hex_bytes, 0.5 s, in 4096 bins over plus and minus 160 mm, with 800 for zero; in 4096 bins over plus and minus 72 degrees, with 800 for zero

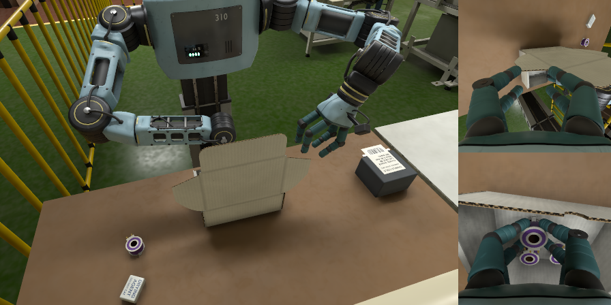R -32 652 518, 0 100 0, 93 1 37, 12, tips 20 -14 129, 19 14 129, -19 20 131, -19 -22 131. L 186 450 473, -45 89 -12, -86 -46 -20, 40, tips 18 28 131, 19 -28 131, -19 -28 131, -19 28 131. Base. Camera 696, -2 70 71, 100 3 0

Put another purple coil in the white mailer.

810801851800800800FFF8008008008008008008008008008008008007F28047FA800800800A34800800800800800800800800800800800800800800800
